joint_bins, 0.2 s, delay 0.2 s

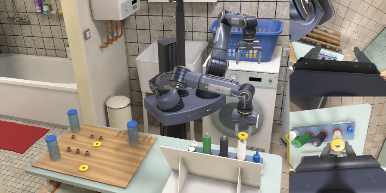R joints -3 60 35 56 -48 84 86, 604 -63 186, 0 0 -100, 76 65 0, 46. L joints -32 -31 -16 116 -24 89 -19, 248 281 353, 17 -11 -98, 56 83 0, 110. Torso joints 588. Base. Camera 1595 -1024 1125, -80 37 -47, 46 89 -8

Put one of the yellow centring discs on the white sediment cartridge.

128 128 128 129 128 127 129 86 128 128 128 128 128 128 128 255 128 128 128 128
